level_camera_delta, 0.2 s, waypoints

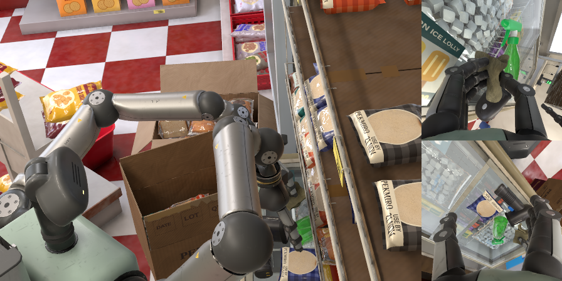R 11 1114 1095, 0 100 0, -72 0 70, 126, tips 0 -75 145, 23 74 147, 0 74 147, -23 74 147. L 65 1231 1336, 51 68 -53, 44 -73 -52, 8, tips 0 15 147, 23 -14 147, 0 -11 144, -23 -13 147. Camera 2109, -7 61 79, 99 11 0

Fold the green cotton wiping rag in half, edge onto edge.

R500500500500500500500 L497505511500500500492t500495498i500500500m500505498r500500500
